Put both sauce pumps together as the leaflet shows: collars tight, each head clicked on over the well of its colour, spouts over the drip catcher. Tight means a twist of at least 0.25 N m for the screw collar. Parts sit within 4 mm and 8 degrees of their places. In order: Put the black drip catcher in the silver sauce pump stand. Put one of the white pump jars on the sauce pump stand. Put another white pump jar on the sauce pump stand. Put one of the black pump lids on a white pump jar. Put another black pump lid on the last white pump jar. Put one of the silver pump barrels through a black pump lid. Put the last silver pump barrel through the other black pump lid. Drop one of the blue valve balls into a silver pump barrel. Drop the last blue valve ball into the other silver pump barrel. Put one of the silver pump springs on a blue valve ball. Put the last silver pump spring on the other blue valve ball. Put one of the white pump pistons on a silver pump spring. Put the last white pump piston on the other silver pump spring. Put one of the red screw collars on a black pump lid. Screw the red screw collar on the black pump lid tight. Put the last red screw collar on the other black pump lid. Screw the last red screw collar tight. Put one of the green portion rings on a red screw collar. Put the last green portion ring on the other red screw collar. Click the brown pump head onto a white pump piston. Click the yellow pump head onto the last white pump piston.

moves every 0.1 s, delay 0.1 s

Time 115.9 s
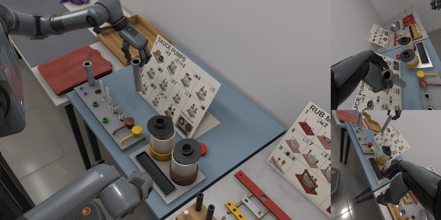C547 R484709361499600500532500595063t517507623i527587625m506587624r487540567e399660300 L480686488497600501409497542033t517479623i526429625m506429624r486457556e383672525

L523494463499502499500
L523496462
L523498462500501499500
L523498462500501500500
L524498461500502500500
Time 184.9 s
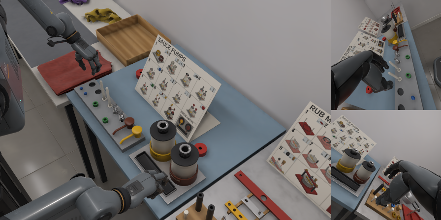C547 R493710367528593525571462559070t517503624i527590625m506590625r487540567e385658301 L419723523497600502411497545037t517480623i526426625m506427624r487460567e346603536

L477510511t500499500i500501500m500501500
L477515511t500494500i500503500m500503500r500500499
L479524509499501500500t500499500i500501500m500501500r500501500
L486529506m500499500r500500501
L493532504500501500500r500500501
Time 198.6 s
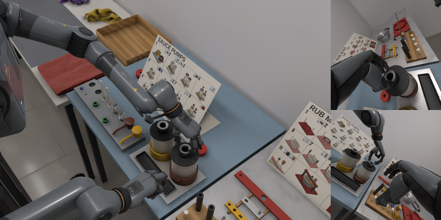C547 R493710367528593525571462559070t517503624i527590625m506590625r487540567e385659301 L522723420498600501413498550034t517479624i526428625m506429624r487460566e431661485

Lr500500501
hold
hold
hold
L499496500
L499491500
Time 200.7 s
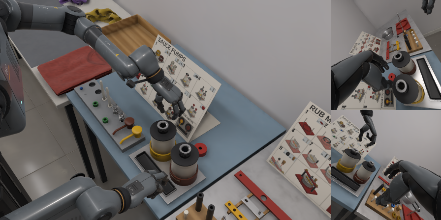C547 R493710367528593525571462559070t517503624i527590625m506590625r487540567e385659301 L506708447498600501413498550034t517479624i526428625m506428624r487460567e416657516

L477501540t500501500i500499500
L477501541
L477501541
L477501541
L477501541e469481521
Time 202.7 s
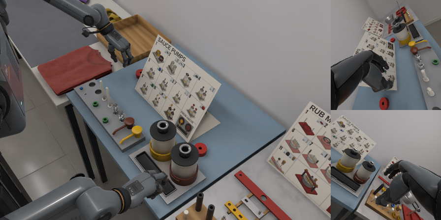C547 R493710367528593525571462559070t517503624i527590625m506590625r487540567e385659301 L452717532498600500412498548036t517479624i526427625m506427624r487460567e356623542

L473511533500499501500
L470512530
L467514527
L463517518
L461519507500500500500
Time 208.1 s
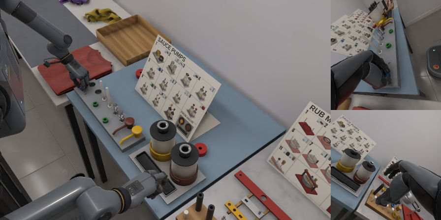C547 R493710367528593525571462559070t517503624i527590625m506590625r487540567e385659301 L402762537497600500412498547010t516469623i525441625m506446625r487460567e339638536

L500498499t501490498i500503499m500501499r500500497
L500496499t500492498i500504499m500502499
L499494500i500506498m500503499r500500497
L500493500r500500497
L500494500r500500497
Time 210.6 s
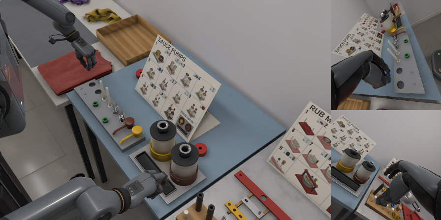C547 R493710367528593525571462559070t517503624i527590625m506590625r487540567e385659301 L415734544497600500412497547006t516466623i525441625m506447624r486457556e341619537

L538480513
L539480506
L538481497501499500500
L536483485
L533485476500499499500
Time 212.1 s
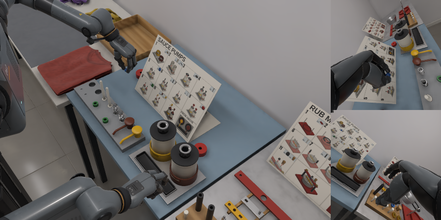C547 R493710367528593525571462559070t517503624i527590625m506590625r487540567e385659301 L466712509497600501410497543005t516466623i525441625m506447624r486457556e361643541

L524493463
L523495462
L523497461
L523499461
L522500460
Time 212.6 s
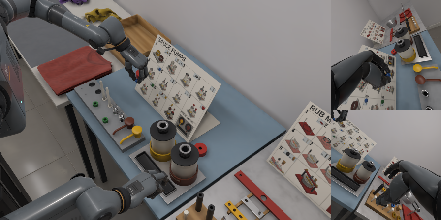C547 R493710367528593525571462559070t517503624i527590625m506590625r487540567e385659301 L479709488497600501410497543005t516466623i525441625m506447624r486457556e376656536

L522501460
L522501461
L522501462
L522500461
L522500461
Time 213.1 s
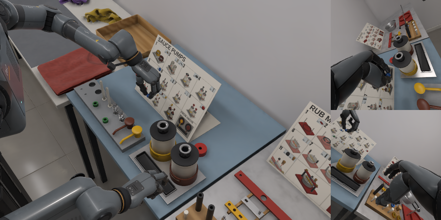C547 R493710367528593525571462559070t517503624i527590625m506590625r487540567e385659301 L491710467497600501410497543005t516466623i525441624m506447624r486457556e394665526

L523503461
L522506464
L515508474
L507508485
L503509492t502492498m500500501
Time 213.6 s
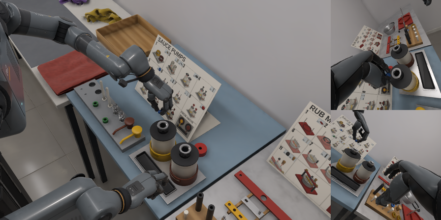C547 R494710367528593525571462559070t517503624i527590625m506590625r487540567e385659301 L500713452497600501410497543005t516466623i525441624m506447624r486457556e406669516

L502509494t501494499i500506498
L502510496
L502510496
L502510495t502493498
L502510496e502501497
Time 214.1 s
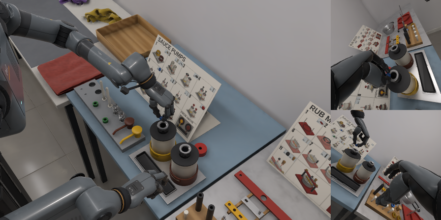C547 R493710367528593525571462559070t517503624i527590625m506590625r487540567e385659301 L501718449497600501410497543006t516466624i525441624m506446625r486457556e407671512

L501507497
L500505498
L500502498
hold
hold
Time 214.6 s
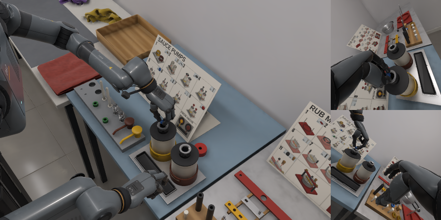C547 R493710367528593525571462559070t517503624i527590625m506590625r487540567e385659301 L502721447497600501410497543006t516466623i525441625m506446625r486457556e408672511

L500500500
hold
L500502500
L500503500
L500503500
L500502500
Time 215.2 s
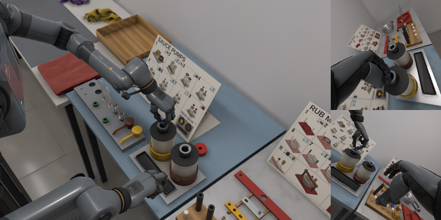C547 R493710367528593525571462559070t517503624i527590625m506590625r487540567e385659301 L502722447497600501410497543006t516466623i525441624m506446625r486457556e408672511

L500503499
L500503499
hold
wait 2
Lt501497499i500503499
Lt501500500i500501500
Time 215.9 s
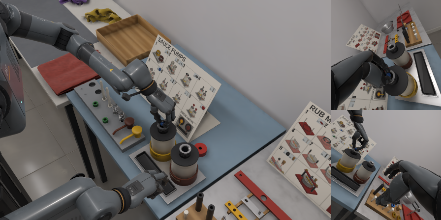C547 R493710367528593525571462559070t517503624i527590625m506590625r487540567e385659301 L502723447497600501410497543006t516466623i525441625m506446625r486457556e408673510

Lt500501500i500499500m500499500
Lt500501500i500498500m500498500
Lt500502500i500498500m500497500
Lt500503500i500497500m500496500
Lt500508500i501492500m500487500r500501504
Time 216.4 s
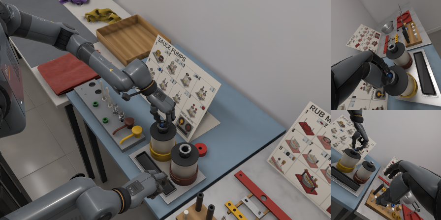C547 R493710367528593525571462559070t517503624i527590625m506590625r487540567e385659301 L502723447497600501410497543009t517468624i525439625m506445625r486457556e408673510

Lt500511500i501489500m500484500r500501505
Lt500508500i501492500r500501505
Lt500504500r500501505
Lr500501505
Lr500501504
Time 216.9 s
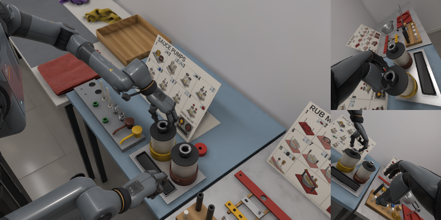C547 R493710367528593525571462559070t517503624i527590625m506590625r487540567e385659301 L502723447497600501410497543034t517478624i526428625m506428625r487459563e408673510

hold
hold
hold
R499500503 L500498501
R499500506499499501500t500505500i500498500m500497500r500500499 L500495501
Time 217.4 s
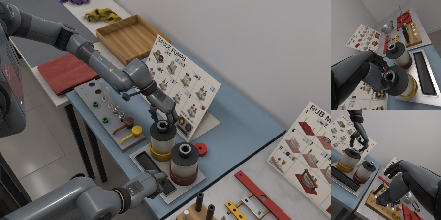C547 R493710367528593525571462559070t517503624i527590625m506590625r487540567e385659301 L502723447497600501410497543034t516479624i526428625m506428625r487460566e408673510

R498500509t500501500m500498500r500499500 L500492501
R497499512499499502500t500504500i500498500m500497500r500500499 L500490501
R496499514498500502500t500512500i500493500m500493499r500500498 L500489501
R497499514498500502500t500503500i500497500m500497500r500500501 L499489501
R496499513t500505500i500496500m500496500r500500501 L499489501
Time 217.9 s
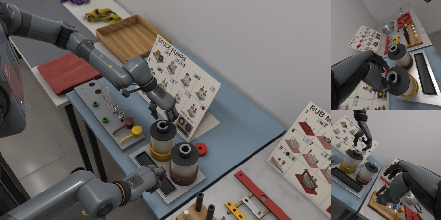C547 R492710373525594523572466561056t517511624i527585625m506584624r487540565e386664304 L502718447497600501410497543034t516479624i526428625m506428625r487460566e408671512

R496499512499499502500t500498500i500499500m500500501 L500489501
R496499513498499502500 L500489501
R497500513498499502500m500499500 L500489501
R497501513t500504500i500498500m500497500 L500489502
R497500513499499501500t500501500m500498500 L499489503
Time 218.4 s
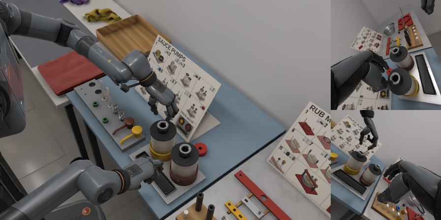C547 R490709379522595521572470563056t517511624i527583625m506583625r487540566e388669306 L502712448498600501410497543034t516479624i526428625m506428625r487460566e409669513

R496500514498499502500t500505500i500497500m500497500 L497489507
R496500514t500511499i500494500m500494499r500500497 L497488511499500499500
R495502518499499502500t500502500i500499500m500498500r500500501 L496488518498501498500
R492503525498499502500t500498500i500499500r500500501 L495489524498502497500
R489503534497498503500i500501500m500502500 L495489527498502497500
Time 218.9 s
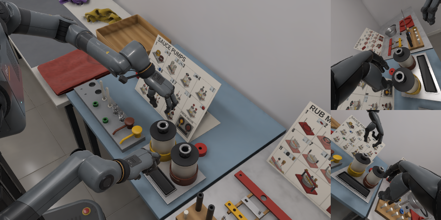C547 R487710388518597518572474564043t517518624i526579625m506578625r487540566e392675311 L500706454500600499410500544034t516479624i526428625m506428625r487460566e405667519

R487504540497498503500 L495490528499502497500
R487506543497498503500 L494491528499502498500
R486507543497498503500t500501500i500499500 L494492528498502498500
R486507543497497503500t500501500m500499500 L495492527498502497500
R485507543498497503500t500502500m500499500 L495492527498502497500e483487515
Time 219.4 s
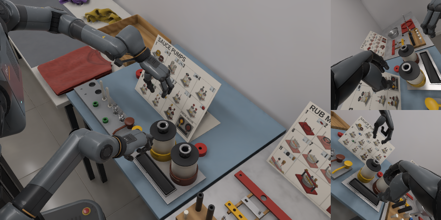C547 R481713407513598514571481568048t517515624i526579625m506579624r487540567e398685320 L498701467504600497412505547034t516479624i526428625m506428625r487460566e397663526

R485506543498498503500t500501500 L495491528498502497500
R485506543497498503500 L495491528499502497500
R485506543497497503500i500499500m500499500 L495491528499502498500
R486506543497497503500m500500501 L495491528498502498500
R487507542497498503500t500501500m500499500 L495491527498502497500
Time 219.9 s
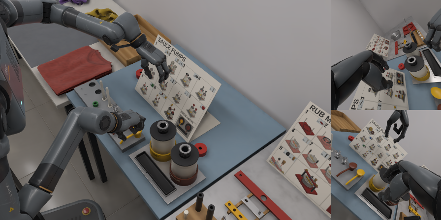C547 R473716430507599509569489572046t517516624i526578625m506578624r487540567e407694337 L495696482510599494414512550034t516479624i526428625m506428625r487460566e388657533

R486507543498498503500 L494492527498502497500
R486507543498498503500i500499500 L493492527498502497500
R486507543497497503500 L493494528499502498500
R486509542497497503500t500504500i500497500m500498500r500500499e524501528 L493495528499502498500
R486512541498498502500t500501500i500499500m500499500r500501500e534496521 L493496528498502497500
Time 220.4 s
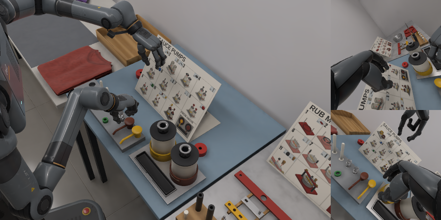C547 R464721455501600503566498575044t517517624i526577625m506577624r487540567e417699359 L492692498515598490417518553034t516479624i526428625m506428625r487460566e377649539

R488515539499499501500r500500501e534493519 L493495528497503497500
R489518539r500500501e534491520 L493495528498503498500
R490522539e535488521 L492495529498503498500
R491524537e526489524 L491496529498503497500
R493523531 L491496529498503497500
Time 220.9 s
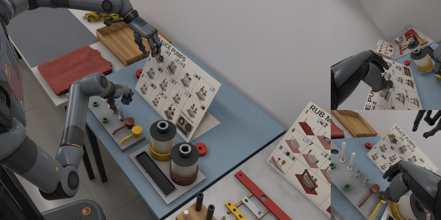C547 R458731476500600500565500576042t517518624i526576625m506576624r487540567e434694371 L488689514520597485421525556034t516479624i526428625m506428625r487460566e370646540

R495521523 L491497529498503498500
R496518513 L491496529498502498500
R498515505 L492496527498502497500
R500514501 L492497527498503497500
R501512500 L492497526498503498500
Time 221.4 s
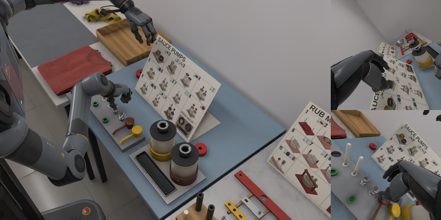C547 R456741485499600501565500576042t517518624i526576625m506576624r487540567e433693377 L483688529525595480425532559034t516479624i526428625m506428625r487460566e367648540

R500510500 L494498522498502499500
R500508500 L496498516499502499500
L498499508
hold
hold
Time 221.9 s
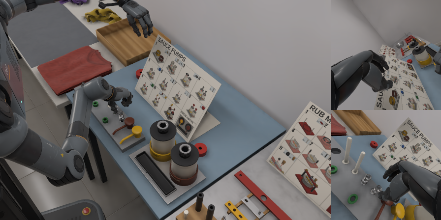C547 R456745485499600501564500576042t517518624i526576625m506576624r487540567e432694377 L481687538526594477428535560034t516479624i526428625m506428625r487460566e368649539

R500500499
hold
R500503500
R500505500
R500508500
